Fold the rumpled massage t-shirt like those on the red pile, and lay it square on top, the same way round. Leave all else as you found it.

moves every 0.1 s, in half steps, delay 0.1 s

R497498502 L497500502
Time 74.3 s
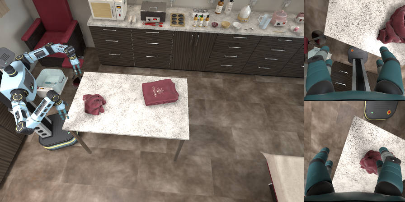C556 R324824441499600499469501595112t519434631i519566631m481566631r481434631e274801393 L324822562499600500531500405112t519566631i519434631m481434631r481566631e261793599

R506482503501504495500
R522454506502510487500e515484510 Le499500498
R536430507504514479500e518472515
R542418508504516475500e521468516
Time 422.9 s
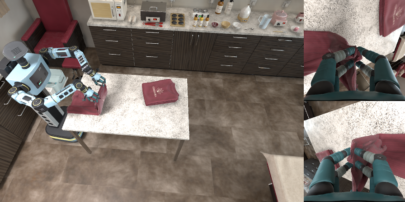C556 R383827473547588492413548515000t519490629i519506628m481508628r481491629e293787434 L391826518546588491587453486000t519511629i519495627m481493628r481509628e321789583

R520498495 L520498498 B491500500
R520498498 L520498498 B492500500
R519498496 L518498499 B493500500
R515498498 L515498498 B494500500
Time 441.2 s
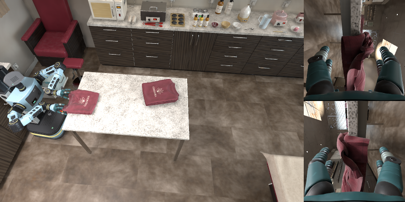C556 R284890487599507485493600501112t519434631i519566631m481566631r481434631e208859427 L288890534599509491509400500112t519566631i519434631m481434631r481566631e250863608

R518498499e504494507 L519498501e491484501
R531500498e507492512 L532498500e487472498
R539498496e508490514 L538498499e485464495
R541498495e508492514 L540498498e487472494
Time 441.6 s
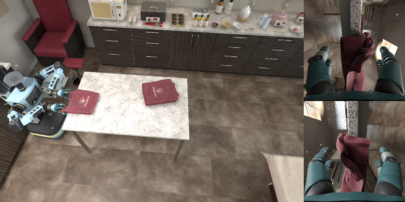C556 R288890487599507485493600501112t519434631i519566631m481566631r481434631e208858428 L292890534599509492509400500112t519566631i519434631m481434631r481566631e249859607

R541496495e508492514 L539498496e494484497
R539498496e510494513 L537498497e497496499
R535496496 L534496499
R527494498t500501500i500499500m500499500r500501500 L528492500t500499500i500501500m500501500r500499500
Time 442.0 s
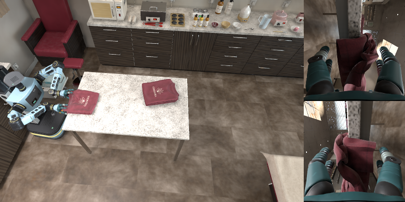C556 R295890486599507485493600501112t519434631i519566631m481566631r481434631e210857430 L298890533599509492509400500112t519566631i519434631m481434631r481566631e248857607

R517490497 L519486501
R509484499t500502501i500497501m500497501r500503501 L508482502t500498501i500503501m500503501r500497501
R502480499t500506502i500491503m500491503r500509503 L501478502t500494502i500509503m500509503r500491503
R496476500t500502501i500497501m500498501r500502501 L494476501t500499501i500502501m500502501r500498501
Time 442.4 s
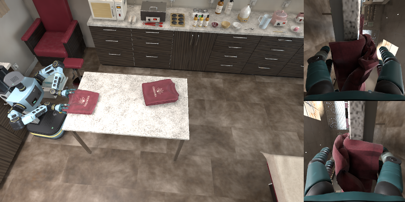C556 R298889485599507485493600501112t519435631i519565631m481565631r481435631e210857430 L302888533599510492510400500112t519565631i519435631m481435631r481565631e248857608

R491476501t500505501i500493502m500493502r500507502 L489476502t500495501i500507502m500507502r500492502
R487478501t500500499i500502499m500502499r500498499 L488478503t500499498i500500498m500500498r500500498
R483480503t500505501i500491502m500491502r500509502 L485480502
R481482504498500501500t500499499i500502498m500502498r500498498 L480484502t500499499i500499498m500499498r500501498
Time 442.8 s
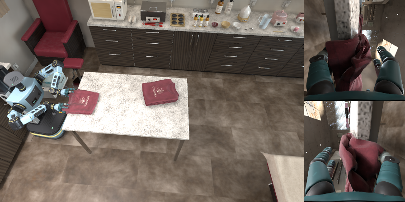C556 R297885485599507485493600501104t519440632i519560633m481560633r481440633e208855429 L300884534599510492510400500103t519560632i519441633m481441633r481559633e247855609

R477486504499500503500t500502499i500500498m500500498r500500498 L478488501t500497500i500502499m500502499r500498499
R476488502i500502497 L476488502501500502500t500495500i500504499m500504499r500496499
R476488502t500502499i500499499m500499499r500501499e487488498 L476488502i500504500r500496500
R480488502501502502500t500509499i500490499m500490499r500510499 L479488503499500503500t500496500i500505500m500509500r500495500
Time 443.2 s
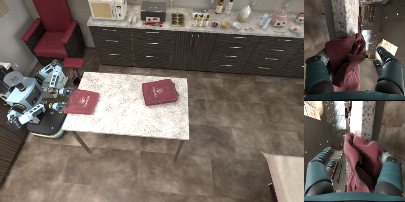C556 R294883486599508485492600501101t519442632i519559631m481559632r481441632e206854428 L297882534599510491510400500098t519556631i519443631m481443631r481557631e246854610

R483488503500500504500t500505501i500491502m500492502r500508502 L483488503499500503500t500495500i500505500m500505500r500495500
R489488502501500506500t500502500i500497500m500498500r500502500 L488488503500500504500t500488500i500512500m500512500r500488500
R492488502501500506500t500504500i500490500m500491500r500509500 L491490501501500506500t500494500i500504500m500502500r500497500
R497490502t500510499i500491499m500492499r500508499 L496490500t500493501i500511501m500512501r500489501
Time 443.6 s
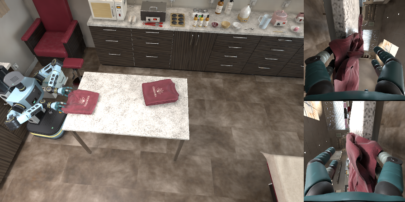C556 R291881486598510485490599501088t519447632i519551632m481552632r481448632e204853428 L295880534599512491512401500086t519551631i519448631m481449631r481552631e245854610

R500490500500500504500t500510499i500490499m500491499r500509499 L500492500500500504500t500497500i500503500m500503500r500497500
R504492500500500504500t500511499i500490499m500491499r500509499 L504492500500500504500t500492500i500511500m500511500r500489500e496494500
R504492500t500505500i500495500m500496500r500504500 L507494500500500504500t500496500i500506500m500506500r500494500e496494500
R507494500500500504500t500506500i500495500m500490500r500505500 L507494500500500504500t500490499i500517499m500516499r500484499
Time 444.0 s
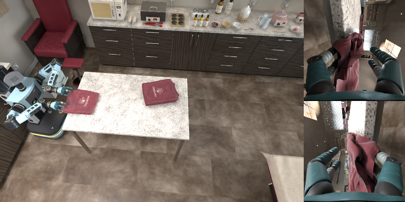C556 R292880486598513485487599502065t519459631i519541631m481542631r481458631e203852428 L295879534598515491515401499068t519542631i519458631m481458631r481542631e244852611

R507494500t500506500i500495500m500495500r500505500 L507494500t500496500i500504500m500504500r500496500
R505494501t500505500i500495500m500495500 L505494501499500503500t500495500i500504500m500504500r500496500
R503494501501500502500m500497500r500505500 Lt500494500i500508499m500508499r500492499
Rt500504500i500494500m500493500r500506500 Lt500498500i500501500m500500499r500500499
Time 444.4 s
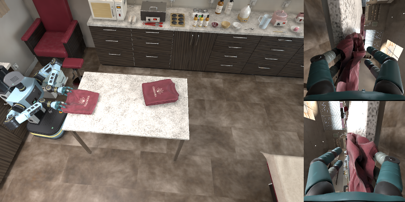C556 R293879486598515485485599502055t519465631i519536631m481537631r481462631e203852428 L296879534598517491517401499054t519536631i519465631m481466631r481534631e244852611

Rt500507500i500489499m500488499r500511499 Lm500499500r500501500
Rt500500501i500499500m500499500r500501500 L498498501i500497500
Rt500498500i500502500
Rt500496500
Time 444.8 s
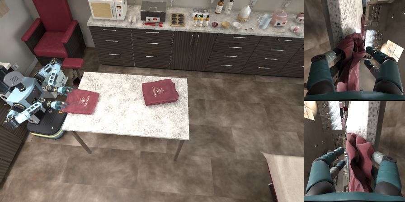C556 R293879486598516485484599503045t519469631i519530631m481530631r481469631e203851428 L296878534598517491517402499050t519534631i519467631m481466631r481534631e244852611

Li500499500
Rt500501500i500499500m500499500r500501500 Lt500499500i500501500m500501500r500499500
R498502501t500503500i500495500m500495500r500505500 L498500501t500497499i500504499m500504499r500496499
R496506500t500510498i500485497m500485497r500515497 L497504502501500502500t500490498i500515497m500515497r500485497
R496508500t500505500i500495500m500495500r500505500 L496506500t500495500i500505500m500505500r500495500
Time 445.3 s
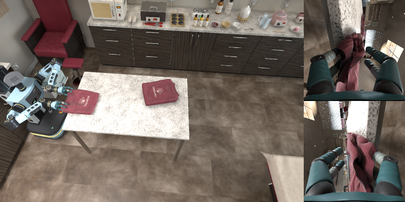C556 R293879486598516485484599503049t519467631i519532631m481533631r481467631e203851428 L296878534598517491517402499050t519533631i519467631m481467631r481533631e244852611

R497508499499500503500t500505500i500496500m500495500r500505500 L496508500499502503500t500495501i500504501m500504501r500496501
R497508499t500503501i500498501m500497501r500503501 L497510499t500497501i500502501m500503501r500497501
R497510502t500505501i500496501 L498510501t500495501i500505501m500505501r500495501
R495510503501500502500t500507500m500495500r500504500 L497510499501500502500t500495499i500507499m500507499r500493499
